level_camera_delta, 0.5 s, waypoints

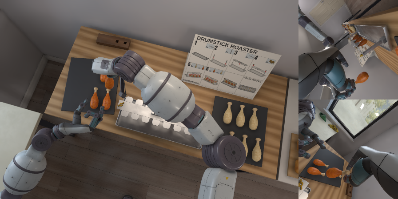R -177 897 387, 2 96 27, -96 -6 29, 8, tips 21 36 153, 24 75 155, 9 55 79. L -249 968 250, 44 -7 90, -90 -1 44, 36, tips 22 -20 153, 22 -97 155, 9 -55 91. Base. Camera 1216, 0 96 28, 100 0 0

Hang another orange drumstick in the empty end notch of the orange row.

R579579491528501487492t501512497i502489497m500500500 L500499500500500500501t500500500i500499500m500500501 B500500500
